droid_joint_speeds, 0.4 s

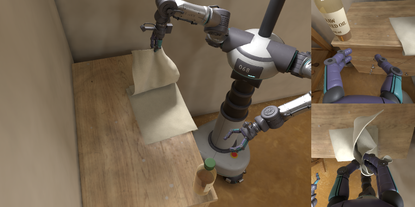R joints 139 -14 -76 58 -130 101 -97, 355 -308 1160, 17 -14 -98, -64 -77 0, 0, tips 0 -5 96, 8 3 96, -8 3 97. L joints 127 29 38 105 10 13 17, 458 63 960, 69 -53 -50, -66 -74 -13, 40, tips 0 27 96, 8 -25 97, -8 -26 97. Torso joints 266. Camera 1003 78 1790, -54 -32 -78, -51 86 0

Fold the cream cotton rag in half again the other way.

[0.18, 0.20, -0.14, 0.02, -0.19, -0.01, -0.31, 1.00, 0.000, 0.000, 0.000, 0.000, 0.000, 0.000, 0.000, 0.000, 0.000, 0.00, 0.00, 0.00, 0.00, 0.00, 0.00, 0.00, 0.51, 0.000, 0.000, 0.000, 0.000, 0.000, 0.000, 0.000, 0.000, 0.000, 0.000]
